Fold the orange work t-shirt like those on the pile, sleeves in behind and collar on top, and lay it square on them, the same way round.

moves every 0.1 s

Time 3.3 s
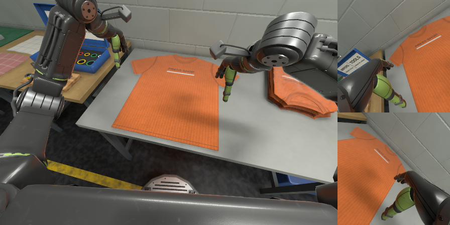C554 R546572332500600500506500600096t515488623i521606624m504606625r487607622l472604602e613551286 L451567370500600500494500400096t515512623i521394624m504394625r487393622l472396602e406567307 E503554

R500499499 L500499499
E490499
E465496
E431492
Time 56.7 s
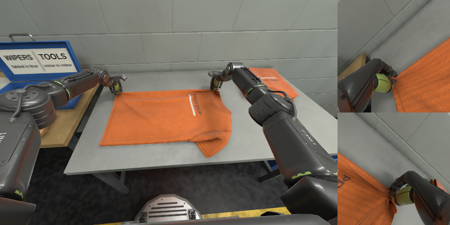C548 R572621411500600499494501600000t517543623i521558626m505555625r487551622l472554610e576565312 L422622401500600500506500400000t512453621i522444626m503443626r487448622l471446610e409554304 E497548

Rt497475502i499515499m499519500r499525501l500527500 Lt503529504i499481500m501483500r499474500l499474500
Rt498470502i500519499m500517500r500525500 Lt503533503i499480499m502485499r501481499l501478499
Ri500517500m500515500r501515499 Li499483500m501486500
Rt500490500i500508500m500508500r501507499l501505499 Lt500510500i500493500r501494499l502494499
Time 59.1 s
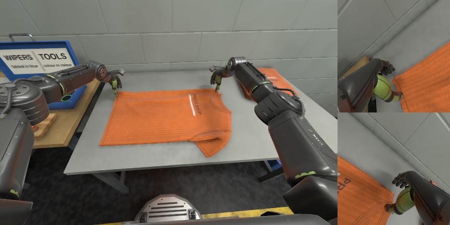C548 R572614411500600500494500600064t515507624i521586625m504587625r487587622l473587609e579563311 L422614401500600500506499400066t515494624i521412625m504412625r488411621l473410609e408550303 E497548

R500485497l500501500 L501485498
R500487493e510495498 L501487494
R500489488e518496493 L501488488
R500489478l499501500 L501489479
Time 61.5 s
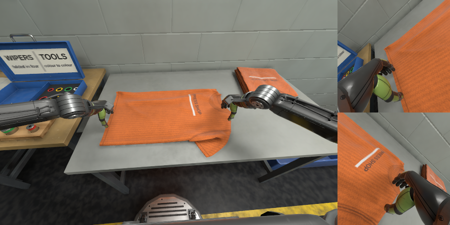C548 R573613354501600502494498600065t515507624i521586625m504587625r487587622l472589609e624562270 L426613344500600502506502400067t515495624i521412625m504412625r488411621l473410609e373541269 E497548

hold
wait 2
R500499500 L499499499
L499500500
R500499500 L499500500
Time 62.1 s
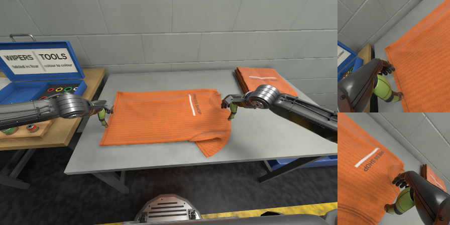C548 R573613354501600502494498600065t515507624i521586625m504587625r487587622l472589609e624562270 L425613344500600502506502400067t515495624i521412625m504412625r488411621l473410609e373541269 E497548

R500499500
hold
hold
R500503498 L500503498
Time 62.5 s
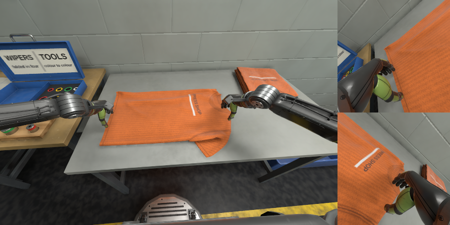C548 R573613355501600502494498600065t515507624i521586625m504587625r487587622l472589609e624562271 L425613345500600502506502400067t515495624i521412625m504412625r488411621l473410609e373541269 E497548

R499508497501500501500 L500509497
R499513495 L500514497499500500500
R499516494 L500516497
R499514496500499500500 L501515497
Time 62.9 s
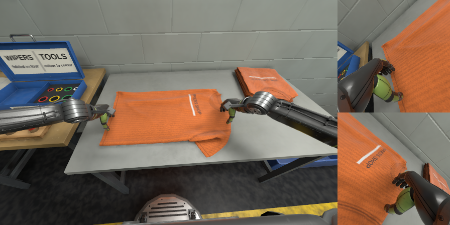C548 R573619353500600502494498600065t515507624i521586625m504587625r487587622l472589609e625563269 L425619343500600501506501400067t515495624i521412625m504412625r488411621l473410609e374543270 E497548

R499510497 L501511497
R500505498 L500505498
L500501499
hold
hold
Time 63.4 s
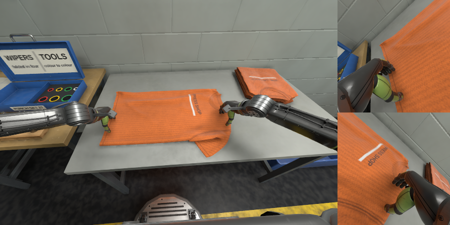C548 R573622353500600502493498600065t515507624i521586625m504587625r487587622l472589609e625564269 L426622343500600501506501400067t515495624i521412625m504412625r488411621l473410609e374544271 E497548

hold
R499501499 L499501499
R499504499 L499504499
R499505498 L500505499
R499505498500501500500 L500505499
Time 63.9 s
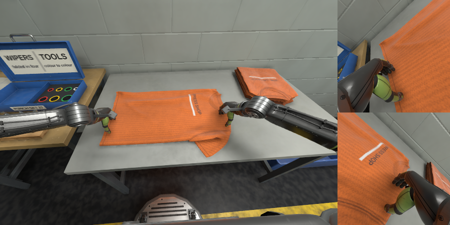C548 R573623352500600502493498600065t515507624i521586625m504587625r487587622l472589609e624565269 L425623343500600501507501400067t515495624i521412625m504412625r488411621l473410609e374545271 E497548

R499504498 L500504499
R499504498 L500504498501500499500
L500503498
R500499499 L500499499500500500500
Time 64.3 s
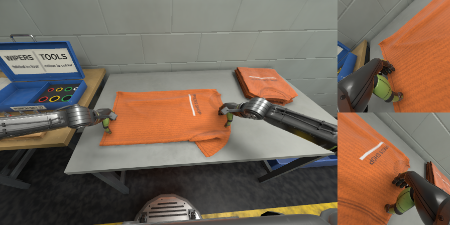C548 R572624352500600502494498600064t514507624i521586625m504587625r487587622l472589609e624566270 L426625343501600502506502400067t515495624i521412625m504412625r488411621l473410609e374546271 E497548

hold
hold
Rt501500500
hold
hold
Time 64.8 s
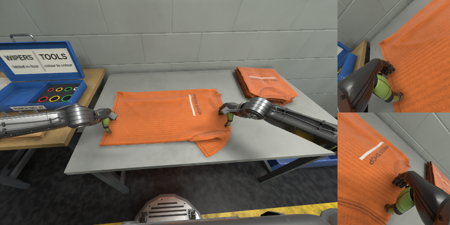C548 R572624352500600502494498600065t515507624i521586625m504587625r487587622l472589609e624565269 L426624343500600502506502400068t515495624i521412625m504412625r488411621l473410609e374546271 E497548

Rt500506500i500494500m500494500r500494500l500494500 Lt501494500i500506500m500506500r500506500l500505500
R500500499t500512500i500488500m500488500r500488500l500488500 L500501499t500488500i500512500m500512500r500512500l500511500
R500501499t500507500i500493500m500492500r500492500l500493500 Lt500488500i500512500m500512500r500512500
R500502500t501516498i500493499m500497499r500495500l500496500 L499502499t500489500i500505500m500505500r500505500
